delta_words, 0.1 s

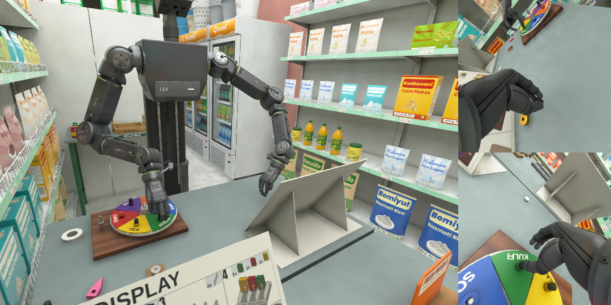R -213 460 683, 0 100 1, 50 1 -86, 32, tips 11 17 104, 20 62 106, 5 61 106, -9 34 55, -18 34 49. L 171 485 905, 1 100 0, 76 0 65, 6, tips 12 -29 105, 20 -46 106, 5 -49 105, -8 -35 50, -18 -34 45. Base. Camera 540, 1 32 95, 100 -3 0

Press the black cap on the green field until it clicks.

R left 1 down 11 near 1 tipnear 1 close 4t503504500i500500500m500500500l500500500 L left 54 up 8 near 10 tipleft 1 close 6t501491498i499506498m500503499r500500499l500500500 B500500500
